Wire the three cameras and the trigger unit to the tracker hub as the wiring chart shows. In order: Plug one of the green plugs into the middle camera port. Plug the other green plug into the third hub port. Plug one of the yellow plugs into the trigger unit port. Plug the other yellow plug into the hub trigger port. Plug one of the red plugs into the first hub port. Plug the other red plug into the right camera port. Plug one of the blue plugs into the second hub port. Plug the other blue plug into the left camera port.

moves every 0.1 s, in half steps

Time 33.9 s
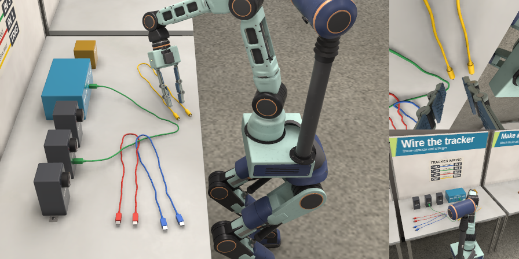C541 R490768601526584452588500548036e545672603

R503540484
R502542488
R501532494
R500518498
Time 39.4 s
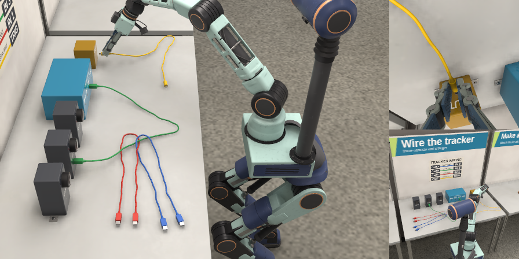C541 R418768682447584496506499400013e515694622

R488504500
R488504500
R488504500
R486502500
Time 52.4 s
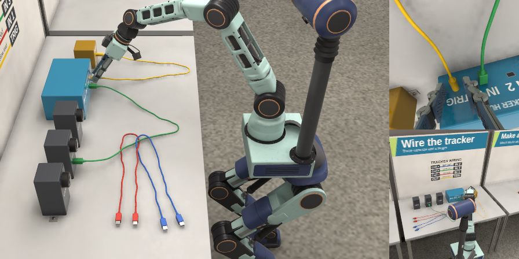C541 R415769641444583498504500400036e526680603

R527474486500498500500
R540462460500488500500
R546464435500478498500
R545472417500474498500
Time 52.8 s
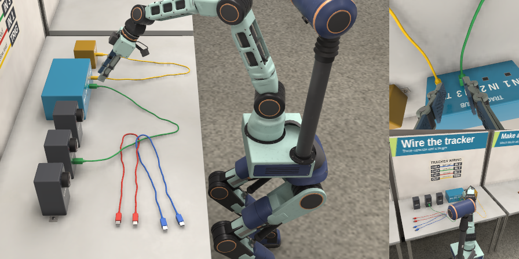C541 R423762632444583493513500401036e536675600

R539480407498472498500
R534486398498470498500
R532490398500468500500
R528494399500470500500
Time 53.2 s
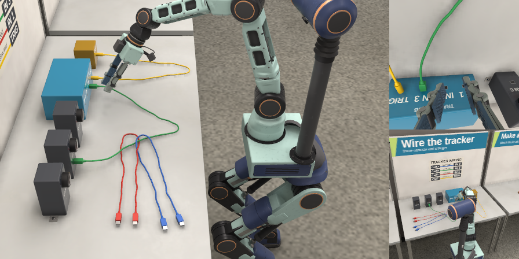C541 R430758611447583481534500406036e546671597

R526496399500470498500
R524498399500470498500
R522498396498470498500
R522500396498470498500
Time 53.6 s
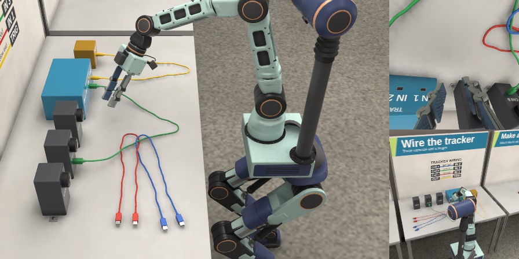C541 R436757586454583469557500418036e550670595

R520502398500470500500
R520502398500470500500
R520502398498470500500
R521504396498470498500
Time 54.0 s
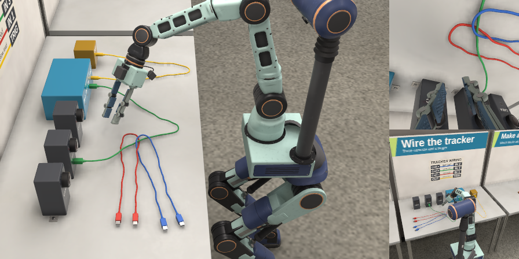C541 R441758563463583459574500432036e550670593

R518504398500472498500
R518504398500472500500
R521506396498470500500e482506476
R520506400500470500500
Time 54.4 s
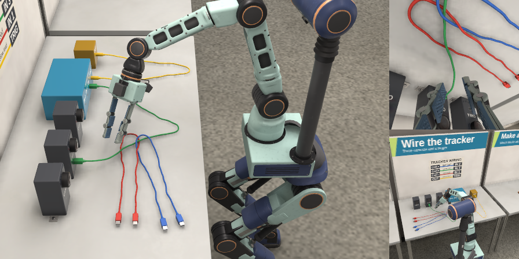C541 R445759540473584452587500450036e546671589

R518504398500470500500
R518506400498472500500
R520508398498472500500
R520508400500470500500
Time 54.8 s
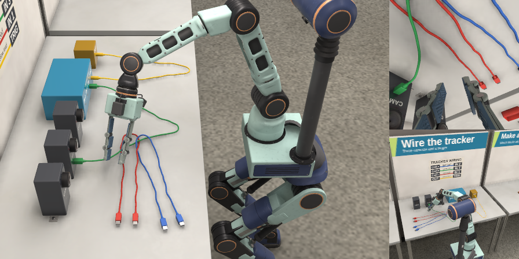C541 R449761518484584448596500471036e540674583

R520508398500470500500
R518510398500472502500
R518510400498472502500
R516512409498474500500
